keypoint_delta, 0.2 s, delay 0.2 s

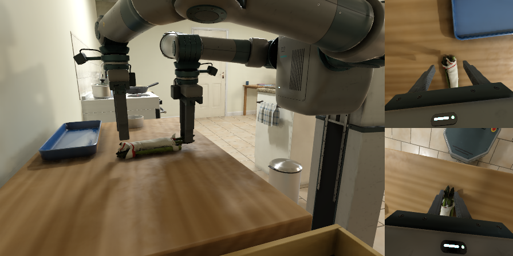R -22 195 685, -4 99 14, 35 14 -93, 33. L -198 159 615, 0 100 0, -36 0 93, 90. Base. Camera 235, 0 24 97, 100 2 0

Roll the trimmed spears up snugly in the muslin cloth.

R507500502501501496498499505 L500500500
